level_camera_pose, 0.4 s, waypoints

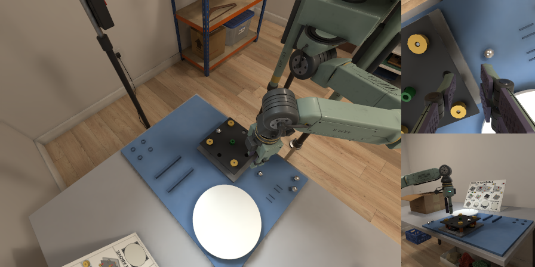R 151 560 248, -1 100 1, 32 1 -95, 31. Base. Camera 666, -4 85 52, 100 4 0
R538640312499600501532501405031 B500500500

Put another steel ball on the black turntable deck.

R545651305500600500543500410031
